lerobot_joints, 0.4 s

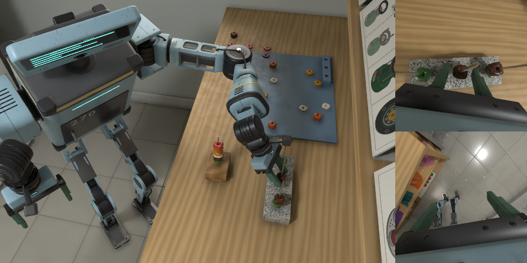R joints 4 133 39 112 128 -81 43, 432 -291 243, 0 0 -100, 0 -100 0, 110. L joints 114 44 -85 86 -126 77 69, 686 326 82, 52 23 -82, 40 -92 0, 48. Torso joints 380. Base. Camera 1048 -246 1055, -53 38 -76, 62 78 -4
{"right_j1.pos": 4.0, "right_j2.pos": 132.8, "right_j3.pos": 39.2, "right_j4.pos": 112.4, "right_j5.pos": 127.6, "right_j6.pos": -81.4, "right_j7.pos": 43.2, "right_grip.pos": 100, "left_j1.pos": 114.0, "left_j2.pos": 43.9, "left_j3.pos": -85.5, "left_j4.pos": 86.0, "left_j5.pos": -126.0, "left_j6.pos": 77.2, "left_j7.pos": 69.3, "left_grip.pos": 43, "t1.pos": 379.7, "forward.pos": 0.0, "left.pos": 0.0, "turn_left.pos": 0.0}

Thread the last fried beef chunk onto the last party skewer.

{"right_j1.pos": 4.0, "right_j2.pos": 132.8, "right_j3.pos": 39.2, "right_j4.pos": 112.5, "right_j5.pos": 127.6, "right_j6.pos": -81.4, "right_j7.pos": 43.3, "right_grip.pos": 100, "left_j1.pos": 115.7, "left_j2.pos": 50.1, "left_j3.pos": -83.8, "left_j4.pos": 99.3, "left_j5.pos": -124.9, "left_j6.pos": 83.3, "left_j7.pos": 73.2, "left_grip.pos": 43, "t1.pos": 379.7, "forward.pos": 0.0, "left.pos": 0.1, "turn_left.pos": 0.0}
